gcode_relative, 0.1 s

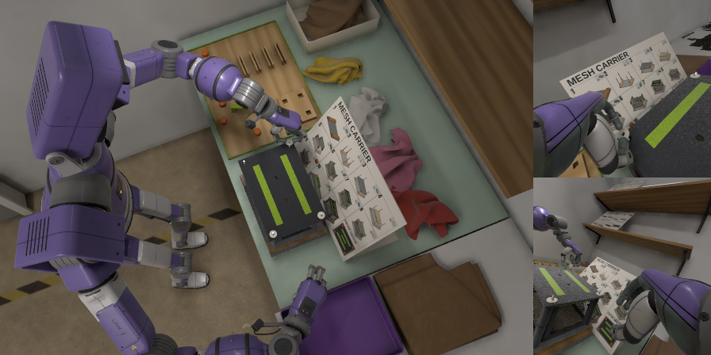R 516 -261 235, 14 53 -84, 60 63 50, 34, tips 15 23 124, 24 71 125, 6 71 125, -10 40 66. L 508 160 180, 2 -28 -96, -100 5 -3, 7, tips 18 -31 106, 18 -62 108, 6 -45 65, -10 -42 58. Base. Camera 454 -413 1414, -2 35 -94, 100 -8 -5

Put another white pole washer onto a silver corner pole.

T1 G91 G1 X0.0 Y0.0 Z0.0 A0.0 B0.0 C0.0 S33.7
T2 G91 G1 X-0.3 Y-1.6 Z-0.7 A0.1 B-0.1 C0.2 S3.2
